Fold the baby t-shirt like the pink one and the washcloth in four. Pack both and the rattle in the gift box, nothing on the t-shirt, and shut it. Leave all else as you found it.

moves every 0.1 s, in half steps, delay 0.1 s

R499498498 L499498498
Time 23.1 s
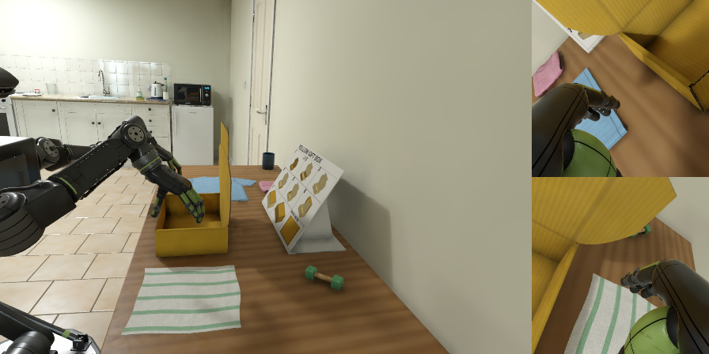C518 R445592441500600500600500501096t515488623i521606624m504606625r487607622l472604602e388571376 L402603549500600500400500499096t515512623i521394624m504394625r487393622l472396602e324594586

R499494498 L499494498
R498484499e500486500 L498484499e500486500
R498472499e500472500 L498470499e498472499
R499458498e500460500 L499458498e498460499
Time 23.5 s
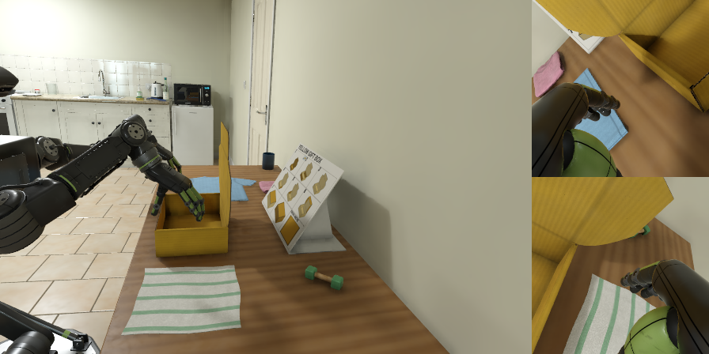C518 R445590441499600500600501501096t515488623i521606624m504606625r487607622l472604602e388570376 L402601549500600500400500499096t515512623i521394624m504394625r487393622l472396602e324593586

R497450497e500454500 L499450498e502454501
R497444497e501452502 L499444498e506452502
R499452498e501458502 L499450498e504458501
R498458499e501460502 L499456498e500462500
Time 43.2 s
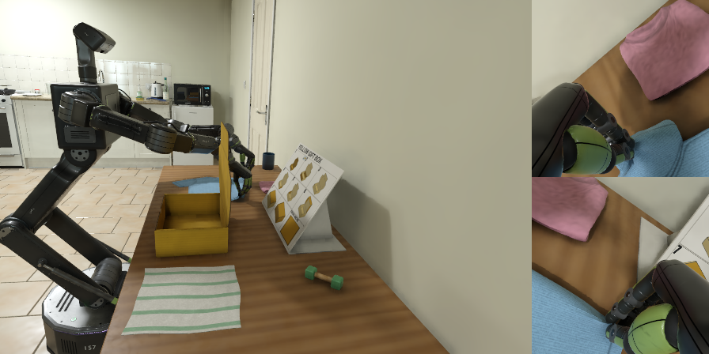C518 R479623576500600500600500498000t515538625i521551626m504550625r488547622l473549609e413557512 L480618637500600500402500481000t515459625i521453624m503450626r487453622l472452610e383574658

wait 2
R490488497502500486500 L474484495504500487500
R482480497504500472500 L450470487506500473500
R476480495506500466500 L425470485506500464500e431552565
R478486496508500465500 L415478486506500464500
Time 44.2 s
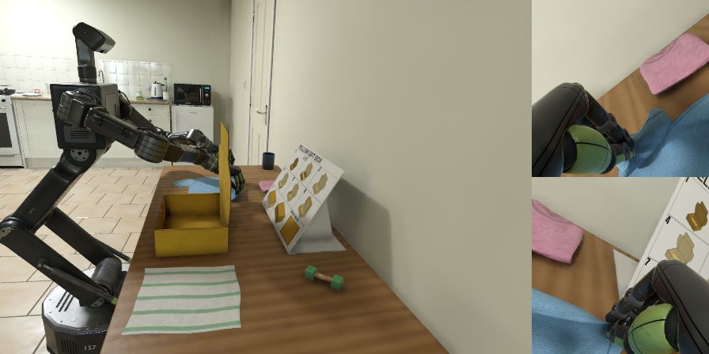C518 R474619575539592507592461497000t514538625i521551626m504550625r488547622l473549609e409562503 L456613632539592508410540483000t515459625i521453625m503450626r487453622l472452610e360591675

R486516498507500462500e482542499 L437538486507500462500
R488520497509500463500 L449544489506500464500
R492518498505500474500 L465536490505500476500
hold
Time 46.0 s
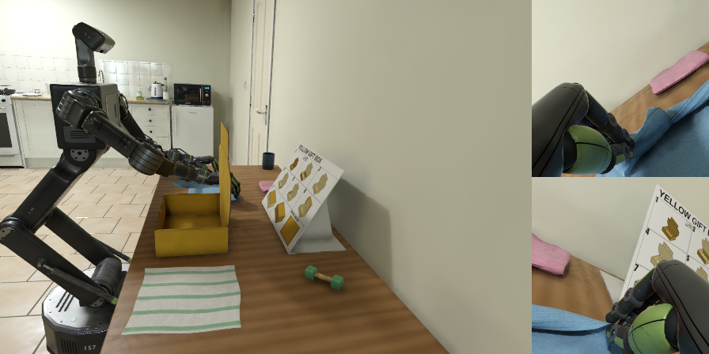C518 R472623575561579512580440494000t514538625i521551626m504550625r488547622l473549609e404572502 L444622629561578512423562485000t515458625i521453625m504450626r487453622l472451610e341602675

R490498499491500554500t501487500m501512500r500516500l500518500 L494500498491500552500t500516500i501483502m500486500r500485500l500484500e552470507
R486496498490500555500t500486501i500515500m500512500r501509499 L487502496490500555500i500486500m500489499r501491499
R480494498489500553500i500508499r500508500l502506499 L478500491488500555500t500508499i500488499m500492499r500492500l501495499
R470496497490500547500t500497500r500505500l501503499e516464511 L464498489490502549500i500496499r500495500l501496499
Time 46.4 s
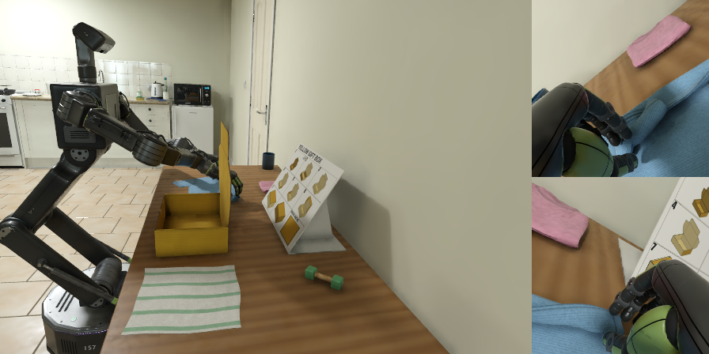C518 R470624574529596505596471497021t515528624i521564626m504564625r487564622l471567610e408563502 L442624629530595506406530481019t515471625i521437627m504437626r487437622l472434610e351596676

R461494497493500538500r500504500e511470505 L451494490493502538500
R456494495495500532500 L443492490495500530500
R454494493494500527500l500501500 L440494491494500527500l500499500
R459484492495500524500 L443484490495500524500
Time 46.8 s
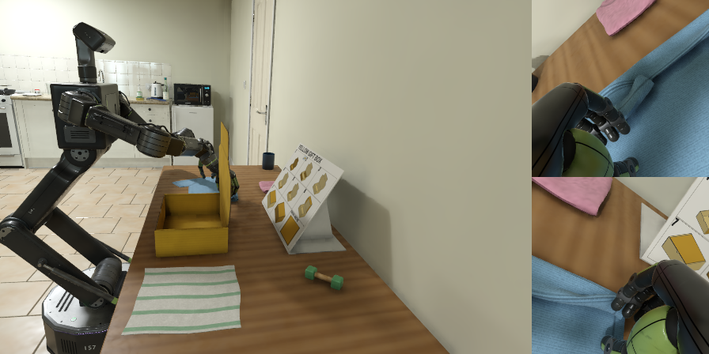C518 R461624573500600500600500498028t515525624i521568625m504568625r488569622l472570609e410558503 L432623627500600500402500481026t515473624i521433626m504433625r487432622l472431609e355594676

R464464496497500518500 L451464490497500518500
R458450494500496508500 L450450487
R439448488501490498500 L442452485501500498500
R416458482503484490500e482480447 L429464486503500490500e483502514
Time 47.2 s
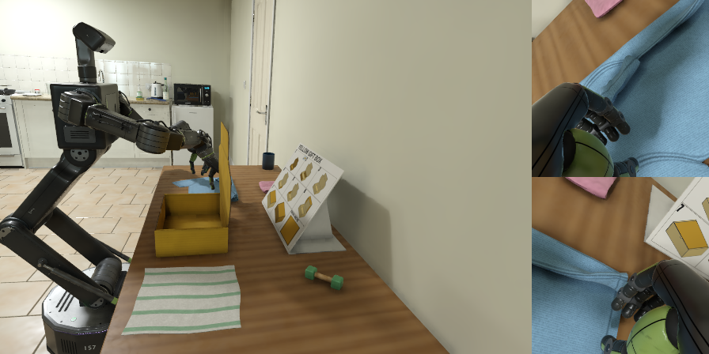C518 R452618572487599498599512499028t515525624i521568625m504568625r488569622l472571609e410554500 L420617624488599498403487482026t515473624i521433626m504433625r487432622l472430609e356593676

R398472479504478487500e475488443 L418478487504500487500
R397488481504478487500e473500449 L420488487502500486500
R412496487503482490500 L431494488501500488500
R440498493502486494500 L452498492
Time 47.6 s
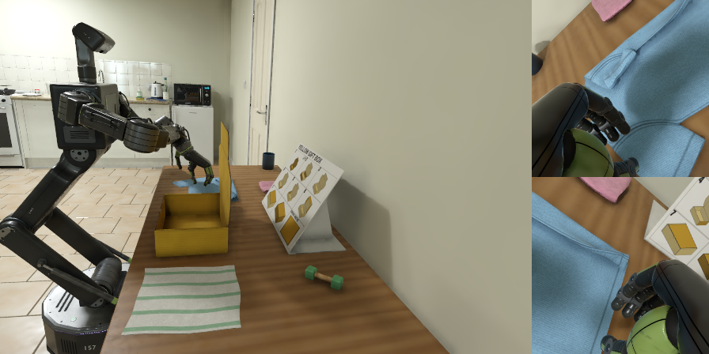C518 R433611568497600499599503513028t515525624i521568625m504568625r488569622l472571609e405552489 L404612622497600499402497481026t515474624i521433626m504433625r487432622l472430609e350595679

R473498499 L478500498501500498500
hold
hold
R498498499
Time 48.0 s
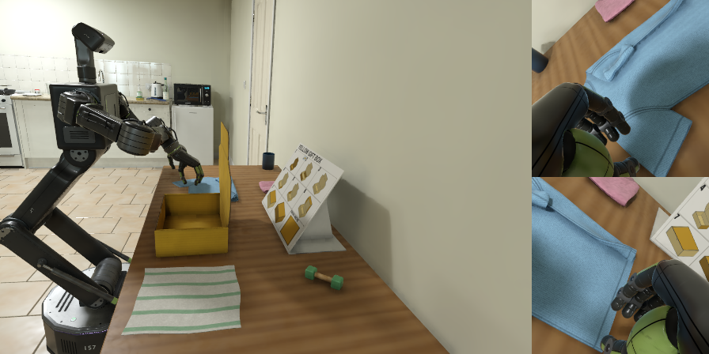C518 R425611567500600500598500519028t515525624i521568625m504568625r488569622l472571609e403553486 L398612621500600500402500481026t515474624i521433626m504433625r487432622l472430609e346596680

hold
hold
R498498499
hold
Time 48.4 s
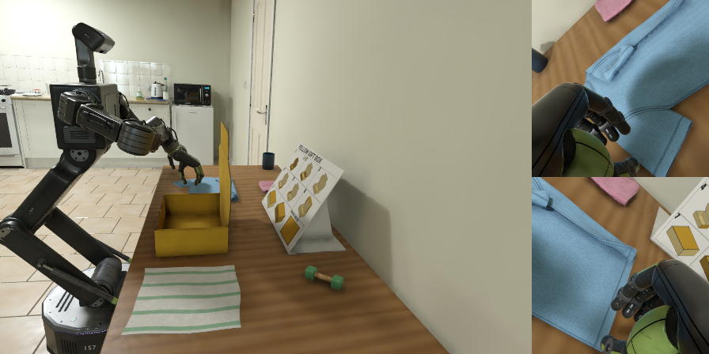C518 R425611567499600500598501519028t515525624i521568625m504568625r488569622l472571609e403553486 L398612621500600500402500481026t515474624i521433626m504433625r487432622l472430609e347596680

hold
R528498504499504502500 L534498506499504504500
R560498509498508506500 L570500510498508508500
R585498516497508510500 L596500513497510510500
R592498520497508510500e525486543 L604500514497510510500
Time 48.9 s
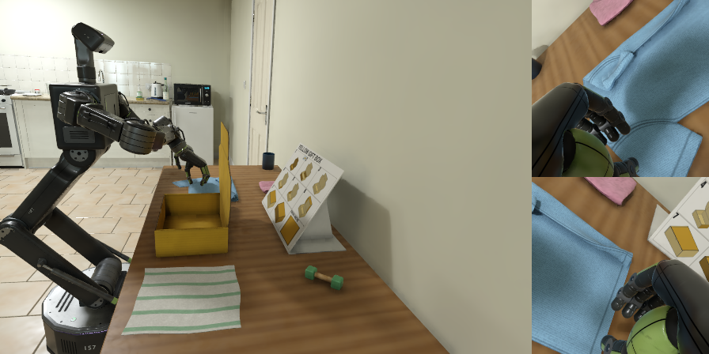C518 R433611568496600499599504515028t515525624i521568625m504568625r488569622l472571609e404552487 L408612622496600499401496485026t515474624i521433626m504433625r487432622l472430609e350595680

R592500520497510510500e526486547 L606498516496512507500
R588502519497510510500 L605498518496512507500
R587504517498510508500 L607498519496512507500
R589504516498510508500 L610498517497512510500
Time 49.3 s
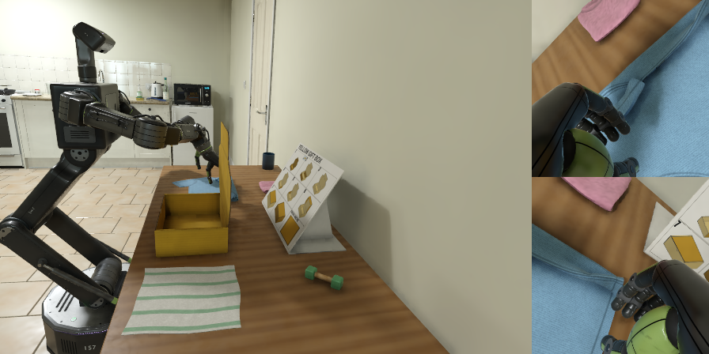C518 R453612573488599497599512508028t515525624i521568625m504568625r488569622l472571609e410550497 L431612625488599497401488494026t515474624i521433626m504433625r487432622l472430609e360589677

R589504516495510509500 L610498517497510510500
R585506514496510507500 L601502517496510507500
R566522511498508506500 L575522515496508505500
R538538507499504504500e505514547 L544540513499506502500
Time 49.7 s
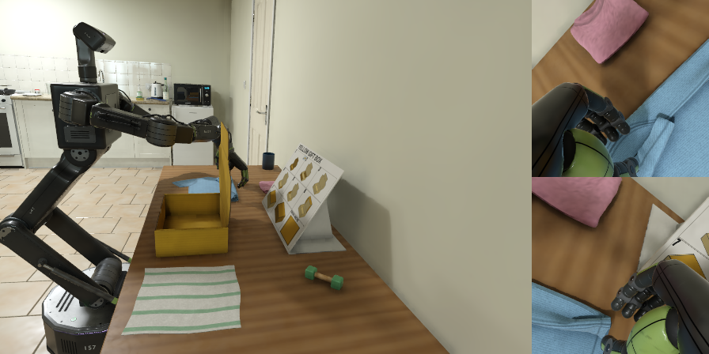C518 R472614576481598496598519501028t515525624i521568625m504568625r488569622l472571609e414551511 L453613629480598496402481502026t515474624i521433626m504433625r487432622l472430609e373581670

R504544499 L508546507
R481536494 L480538498
R463522491 L460524493
R454506493 L451508490e473518521
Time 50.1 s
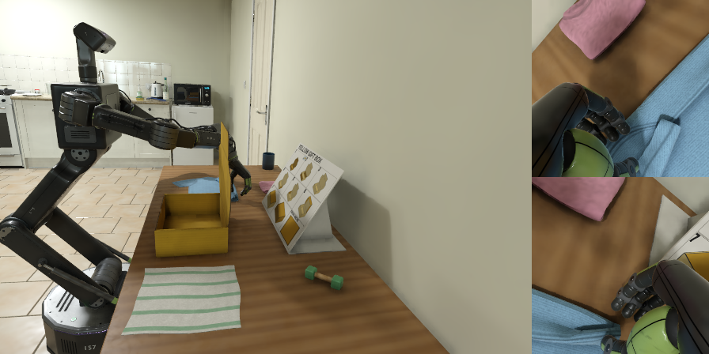C518 R473623576479598496598521500028t515525624i521568625m504568625r488569622l472571609e414554516 L454622630480598496402480504026t515474624i521433626m504433625r487432622l472430609e374582667

R452500492 L445502490e472514525
R455500491500502500500 L443500490
R457500490 L446502491
R455498489 L450502492
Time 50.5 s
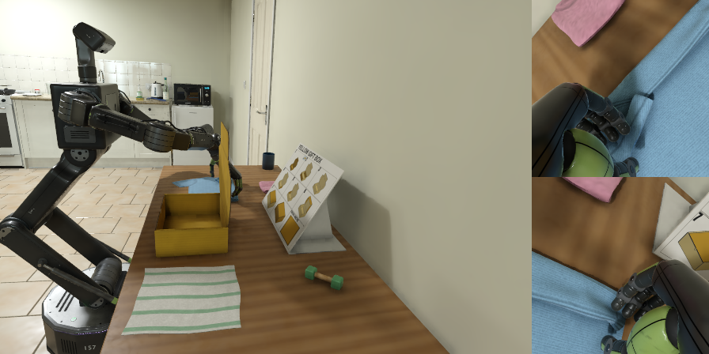C518 R463623574480598496598520499028t515525624i521568625m504568625r488569622l472571609e413555509 L443623627480598496402481504026t515474624i521433626m504433625r487432622l472430609e367586672

R453496489 L449500489
R453492490e496492478 L450494487
R458470494 L456474487
R462448495501498498500 L459454490500498500500
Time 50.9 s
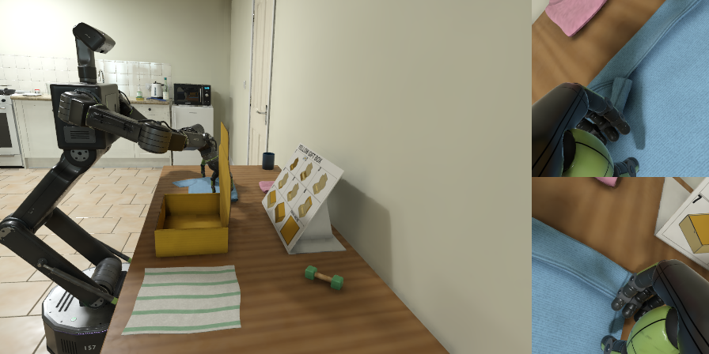C518 R454622572480598496598520499028t515525624i521568625m504568625r488569622l472571609e411555504 L432623625480598496402480504026t515474624i521433626m504433625r487432622l472430609e361590676

R449448489502492492500 L443452490502492494500
R433464480504486487500 L418462487504484487500
R422474475505482483500 L401472484506480481500
R418480474506480481500 L397480483508478481500
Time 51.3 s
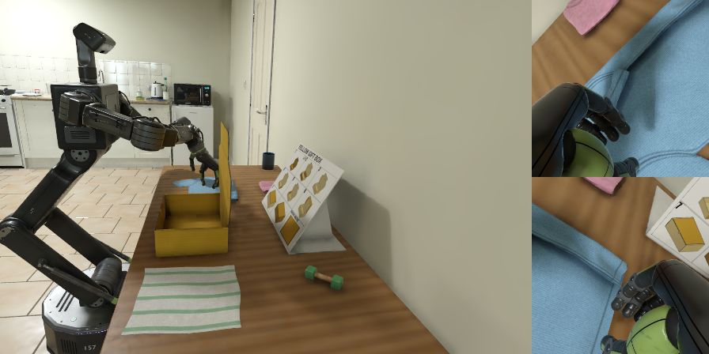C518 R442613569488599497599512506028t515525624i521568625m504568625r488569622l472571609e408551495 L419614623488599497401488495026t515474624i521433626m504433625r487432622l472430609e357591679

R429486477505482483500e471496450 L411484483507480483500
R447490482504486487500e478496462 L434488485506484487500
R472494490 L463494491502490494500
R488498497
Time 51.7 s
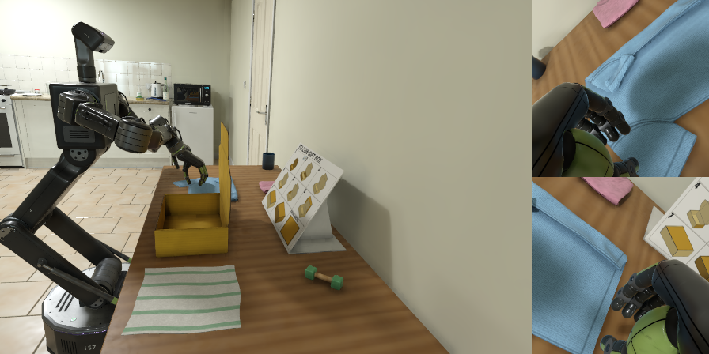C518 R429611565500600500598500518028t515525624i521568625m504568625r488569622l472571609e402551484 L402611619500600500402500482026t515474624i521433626m504433625r487432622l472430609e349595678

L498496499500500500500
L500498500
hold
hold
hold
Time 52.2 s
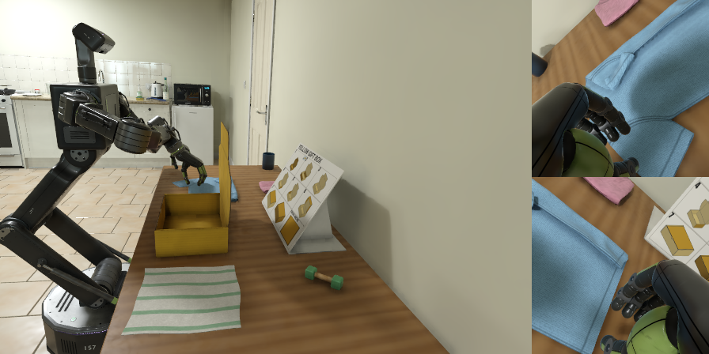C518 R429610564500600500598500518028t515525624i521568625m504568625r488569622l472571609e402551483 L402611619500600500402500481026t515474624i521433626m504433625r487432622l472430609e349597678

hold
R499498502
hold
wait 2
R497528503 L495524503
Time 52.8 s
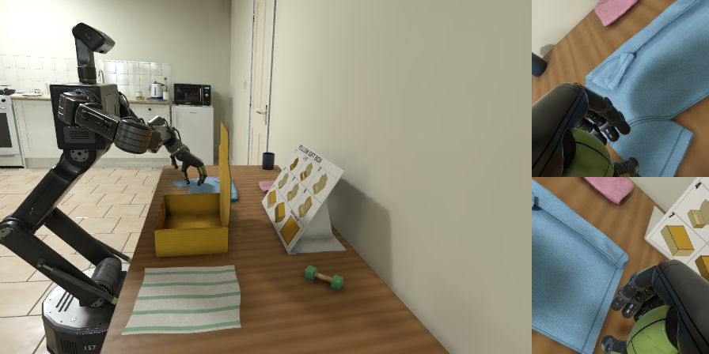C518 R429610565500600500598501518028t515525624i521568625m504568625r488569622l472571609e402551483 L402611619500600500402500481026t515474624i521433626m504433625r487432622l472430609e349597678

R496558505 L491552508e463502519
R494574505 L491568510502502501500e456502523
R495572503 L493568508e457504519
R496558501 L494556505e468506509
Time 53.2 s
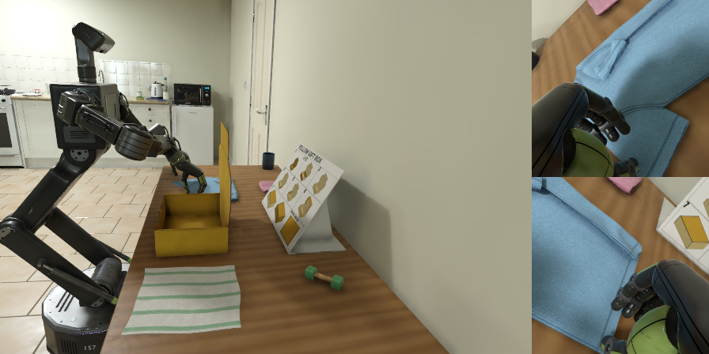C518 R428623565499600499598501518028t515525624i521568625m504568625r488569622l472571609e402556485 L401622621500600501402500482026t515474624i521433626m504433625r487432622l472430609e343597681

R496536501 L496538499
R496516501 L499518498
R496508499i500501501
R496508499 Li500499500
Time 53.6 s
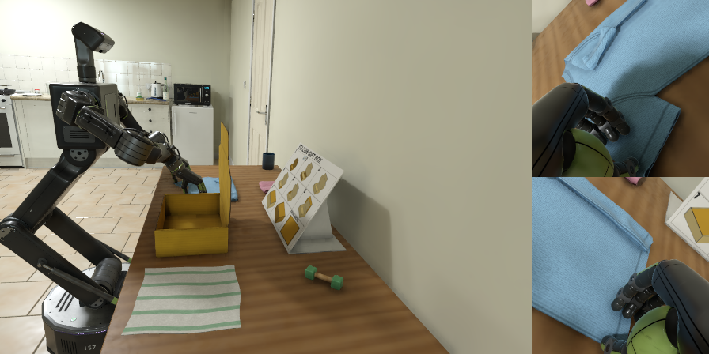C518 R428629566501600500598499518028t515525624i521568625m504568625r488569622l472571609e401560486 L401629621500600501402500482025t515473624i521434625m504433625r487432622l472430609e339598681

hold
Rt500504501i500496501m500496501r500495500l500495500 Lt501496500i500505500m500504501r500506500l500505500
R496508499t500504500i500496500 L496504499i500504500
R496506499t500505500i500495500m500496500r500495500l500495500 L497506497t500496500i500505500m500504500l500505500
Rt500506500i500493500m500495500r500495500l500495500 Lt500496500i500505500m500505500r500506500l500505500
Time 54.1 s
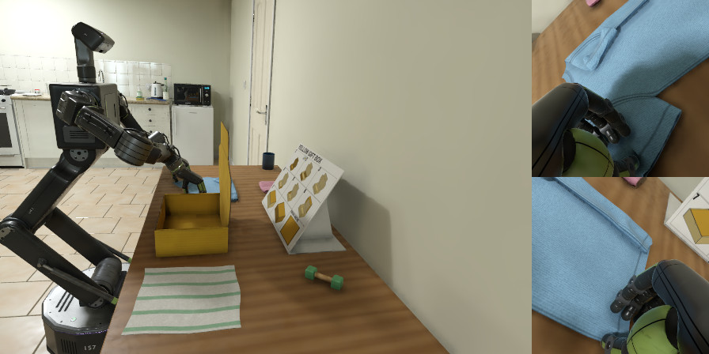C518 R429628566501600500598499518022t515528625i521565626m504564625r488565622l472567609e401560486 L401629621501600501402501482019t515471624i521436625m504436625r487437622l472435609e339598681

Rm500495500r500495500l500495500 L496506499499500502500i500505500m500505500r500506500l500505500
Rt500505500i500494500r500495500l500495500 Lt500496500i500505500r500506500l500505500
Rt500505500i500493499m500495500r500494500l500495500 Lt500496500i500506500m500505500r500506500l500505500
Rt500506499i500493499m500495500r500495500l500495500 Lt500496500i500505500m500505500r500506500l500505500
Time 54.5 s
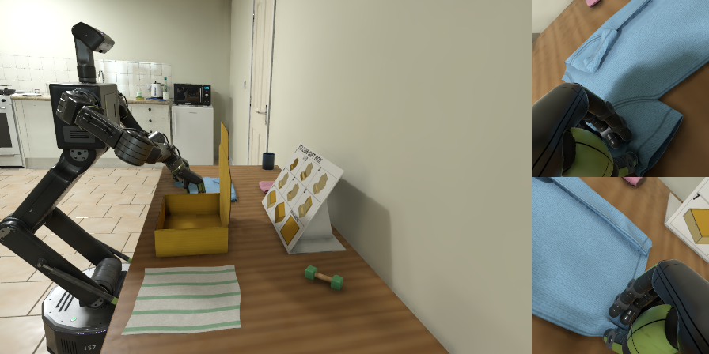C518 R429628566501600500598499518011t515533625i521559626m504559625r488559622l472561609e401560486 L401629620501600500402501482011t515467624i521441626m504441625r487444622l472440609e339598681

Ri500493499m500495500r500494500l500495500 Lt500496500i500506500m500505500r500506500l500505500
Rt500505500i500495500m500495500r500494500l501495500 Lt500495500i500506500m500505500r500506499l500505500
Rm500495500r500494500l501495500 Lt500495500i500506499m500505500l501505500
Rt500505500i500500499m500495500r500494500l500495500 Lt500495500i500507498m500505500r500503500l501505500
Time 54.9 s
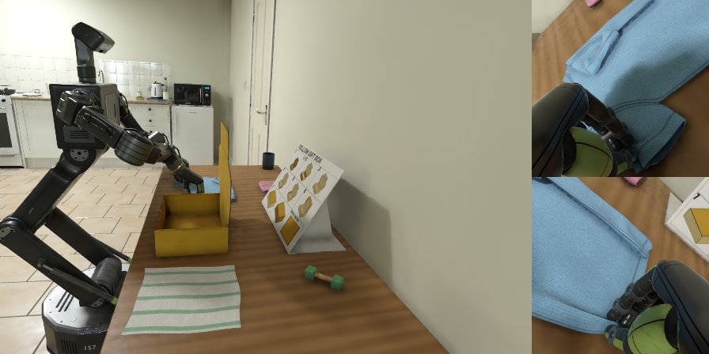C518 R429628566501600500598499518001t515537625i521554626m504553625r488552622l472555609e401560486 L401629620501600500402501482000t515463625i521447626m504447625r487451622l472446609e339598681

Rt500508499m500495500l500495500 Lt500494500m500505500
Rt500509499i500500499m500495500 Lt500495500i500502500m500501500
Rt500506498i500496499m501499499 Lt501492498i499505499m500502499l500501500
Rt501511496i500493499m501498498 Lt501487495i499508497m500504498
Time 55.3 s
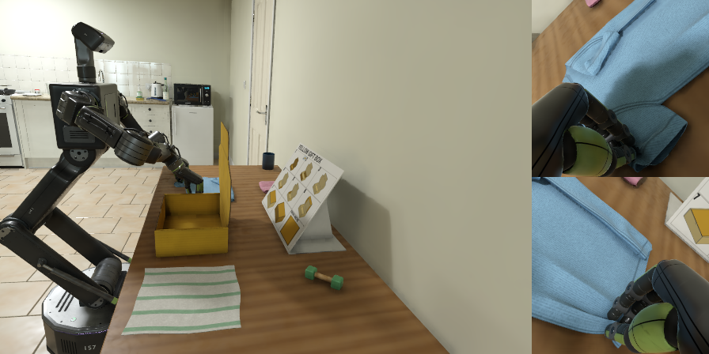C518 R429628566501600500598499518000t515539626i521555625m503550626r488547622l472549609e401560486 L401629620501600500402501482000t515461626i521449626m504450626r487453622l473450609e339598681

R497500497t501515494i500490498m501496498 L501490502t501485494i499510496
R501476498 L515448506m501505498
R505462497t501515495 L523422507
R504470499 L513446504
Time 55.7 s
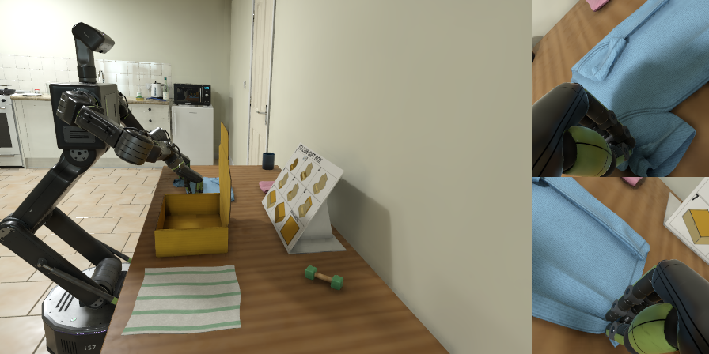C518 R429626565500600500598500518000t515540625i522553626m504551626r488547622l472549609e401559486 L403622621500600500402500482000t514456623i521451625m504452625r487453622l473451609e341598681

L502480501t502490497
hold
Lt502494498i499503499m500500499r500496500l500498500
Lt501496498i499502499l500496500
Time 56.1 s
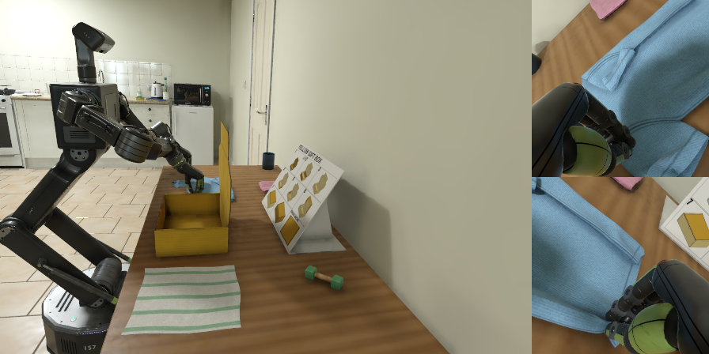C518 R429623565500600500598500518000t515540625i522553626m504551626r488547622l472549609e401558485 L404618621500600500402500482000t514456624i521451625m504452625r487453622l473451609e345596680

Lt501496499
Lt501494498i499504498
Lt502491497i500506498m500502499
hold
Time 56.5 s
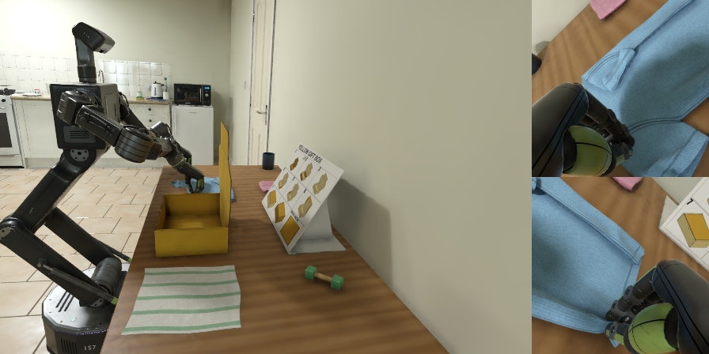C518 R429623565500600500598501518000t515540625i522553626m504551626r488547622l472549609e401558485 L404618621500600500402500482000t514456624i521450625m504451625r487449622l473447609e345596680

Li500506498
Lt501494498i499505498m500501499
hold
hold
Lt502493497
Lt502492497i499506498m500502499
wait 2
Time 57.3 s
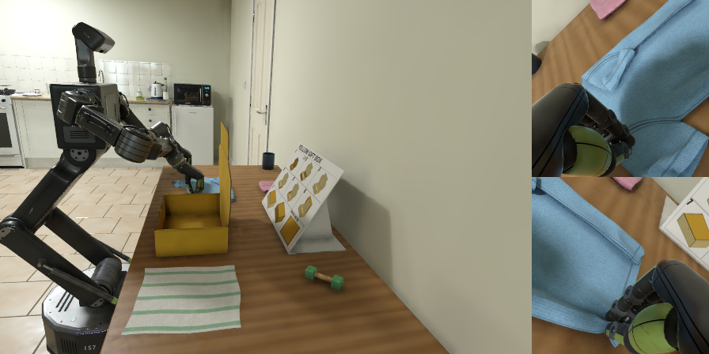C518 R429623565500600500598500518000t515540625i522553626m504551626r488547622l472549609e401558485 L404618621500600500402500482000t514455623i521449626m504450625r487449622l473447609e345596680

Lt502494498i500505498
Lm500501500
hold
Lt502493498i499505498m500502500
hold
Lt502494498
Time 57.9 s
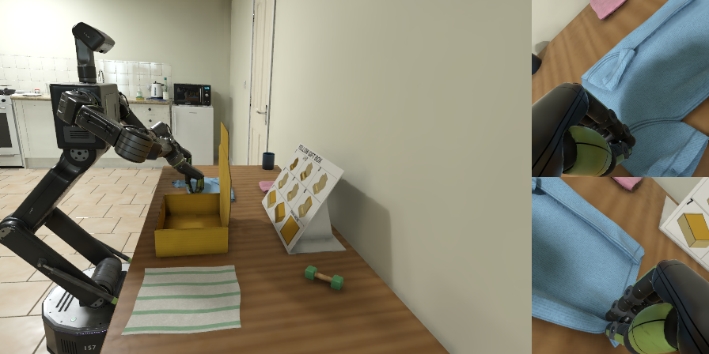C518 R429623565500600500598501518000t515540625i522553626m504551626r488547622l472549609e401558485 L404618621500600500402500482000t514455624i521450626m504451625r487449622l473447609e345596680

Lt501496498i499504498m500501499
Lt501496499
Lt502495498
Lt502492497i500506498m501502499
hold
hold
Li499506498m500502499
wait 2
Lt502494498i499505498
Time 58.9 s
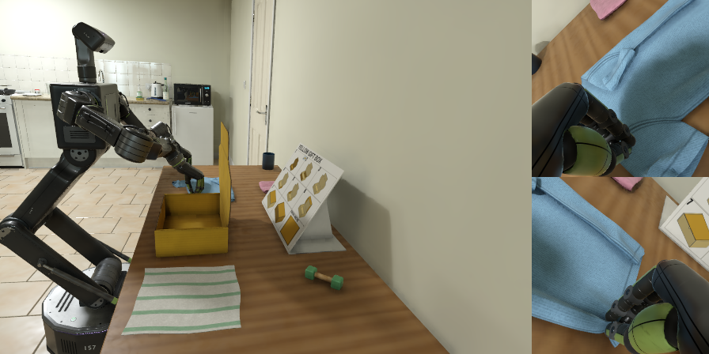C518 R429623565500600500598500518000t515540625i522553626m504551626r488547622l472549609e401558485 L404618621500600500402500482000t514455623i521450625m504451625r487449622l473447609e345596680

Lt502495498
hold
Lt502494498
Lt502493498i499506498
hold
Lt502494498i499505498
Lt501496498i499504498m500501499
hold
Lt502494498i499505498
Lt502491497i500507498m500502499
hold
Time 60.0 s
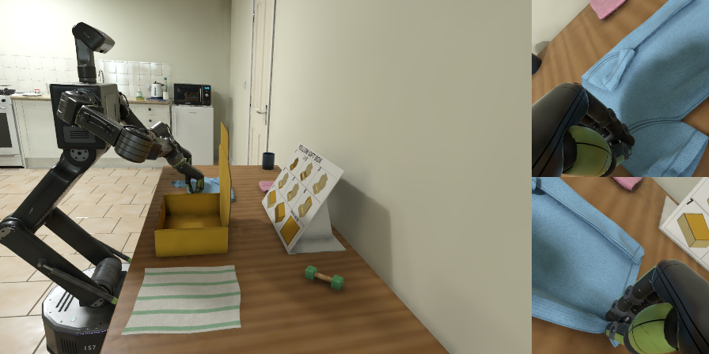C518 R429623565500600500598501518000t515540625i522553626m504551626r488547622l472549609e401558485 L404618621500600500402500482000t514455623i521449625m504451625r487449622l473447609e345596680

Lt502493497i500506497
Lt502496499i499504498m501501500
hold
Lt502492497i499506498m501502499
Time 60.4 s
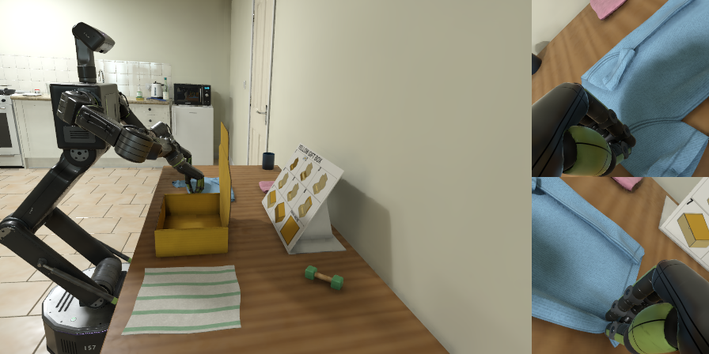C518 R429623565500600500598501518000t515540625i522553626m504551626r488547622l472549609e401558485 L404618621500600500402500482000t514454623i522450625m504450625r487449622l473447609e345596680

Lt502493497i499506498
Lm500502499
Lt502494498
Lt502493498
L497504497m500502499
L484526485t501500499i500500499m500496500r500495500l499495500
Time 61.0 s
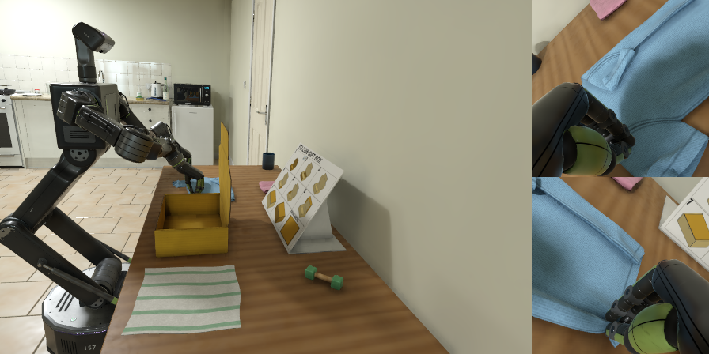C518 R429623565500600500598501518000t515540625i522553626m504551626r488547622l472549609e401558485 L404618621500600500402500482000t514454623i521449626m504450625r487449622l473447609e345596680

L473550471t501514501i500488500m500490500r500490500l499488501e480518490
L478554477t501523501i501483500m500481500r500478501l500485500
L488544492t501522501i501482500m500482501r500484500l501485500
L496524501i500488500m500488500r500489499l501490499
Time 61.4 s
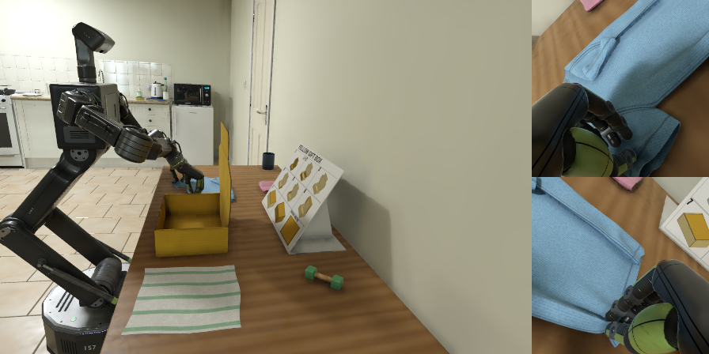C518 R429623565500600500598501518000t515540625i522553626m504551626r488547622l472549609e401558485 L400627617500600500402500482017t515469624i522437625m504437625r487434623l472434610e342599679

L498508501t500506500m500495500l500494500
R500498500 Li499495500m500496500
Lt500503501l500499500
Lt500503501i499496501m500497501
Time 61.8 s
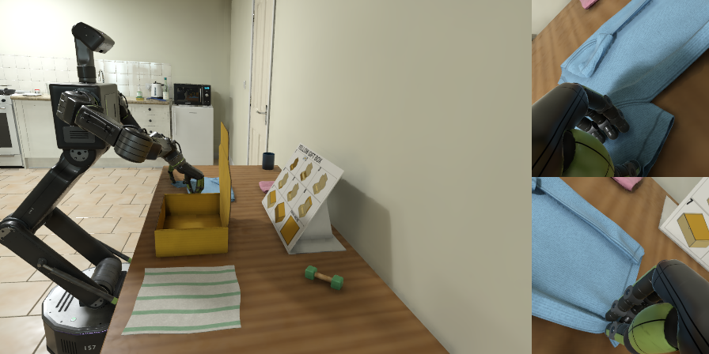C518 R429623565500600500598500518000t515540625i522553626m504551626r488547622l472549609e401558485 L400629617500600500402500482032t515476624i521430625m504430625r487428621l472426610e340600679

Lt500497501i500502501m500503501r500504500l500504500
Lt500496501l500505500
Li500505500m500504500r500504500
Lt500494500i500506500m500505500r500504500l500505500
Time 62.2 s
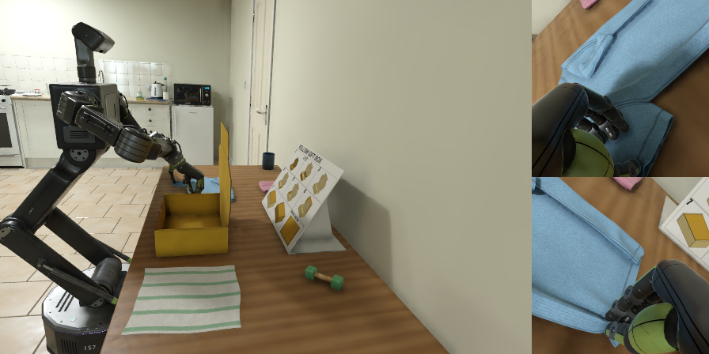C518 R429623565500600500598500518000t515540625i522553626m504551626r488547622l472549609e401558485 L400629617500600500402500482029t515475625i521430626m504431625r487431621l472430609e340600679

Lt500493499i500506500m500505500r500504500l500506500
Lt500493499i500506500m500505500r500504500
Lt501493500i500506500m500505500r500504500l500506500
Lt501495500i500506500m500505500r500504500l500506500
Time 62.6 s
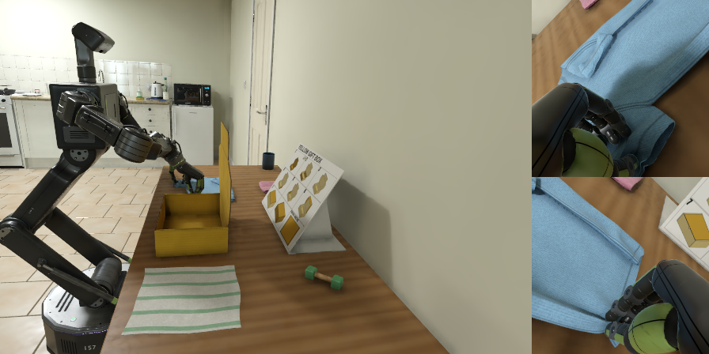C518 R429623565500600500598500518000t515540625i522553626m504551626r488547622l472549609e401558485 L400629617500600500402500482017t514469624i521437626m504437625r487436621l472436609e340600679

Lt500495500i500506500m500505500r500504500l500506500
Lt500494500i500507500m500505500r500504500l500506500
Lt500494500i500507500m500505500r500504500l500506500
Lt500494500i500507499m500505500r500504500l501506500
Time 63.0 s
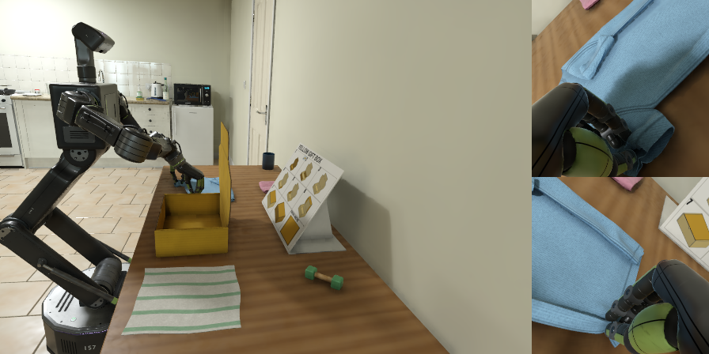C518 R429623565500600500598500518000t515540625i522553626m504551626r488547622l472549609e401558485 L400629617501600500402501482006t514464625i521444626m504443625r487441621l472444610e340600679

Lt501493500i500508499m500505500r500504500l501506500
Lt501493499i500507498m500505500r500505500
Lt501497499m500506499r500505500
L497504503i499504499m500506500r500505500
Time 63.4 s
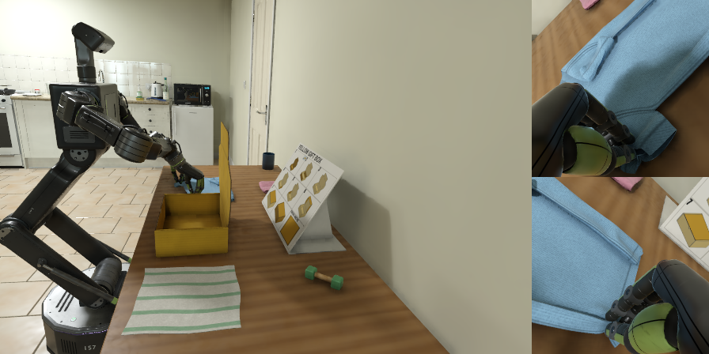C518 R429623565500600500598500518000t515540625i522553626m504551626r488547622l472549609e401558485 L400629617501600500402501482000t515461626i522448626m504448626r487446621l473450610e340600679

L504484507t501493498i499505499m500501499r500506500
L513460512t501487497i499506498m500501499
L521444514t502483495i499509497m500502498
L519442512t502483494m500503498
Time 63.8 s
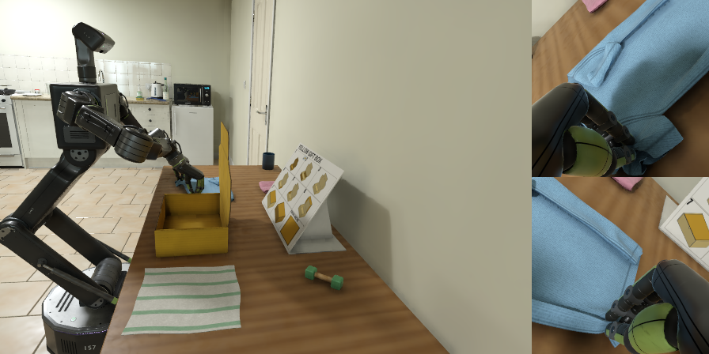C518 R429623565500600500598501518000t515540625i522553626m504551626r488547622l472549609e401558485 L402623619500600500402500482000t514461626i521449626m504449626r487452622l473451610e342599679

L510462507
L503484503
hold
hold
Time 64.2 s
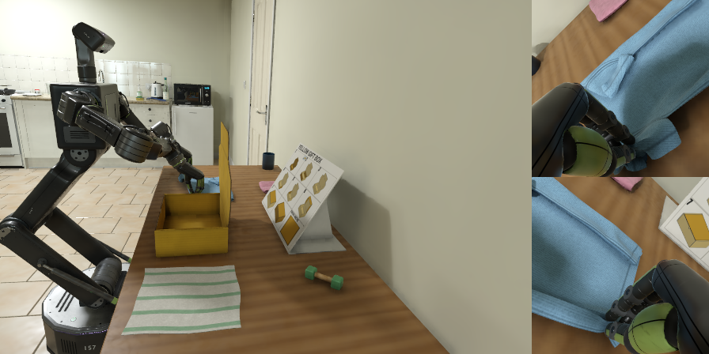C518 R429623565500600500598500518000t515540625i522553626m504551626r488547622l472549609e401558485 L405617620500600500402500482000t515460625i521448626m504449625r487453621l473451610e347597679

hold
hold
hold
L500500500
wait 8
R503486503499502512500 L527482508499500512500
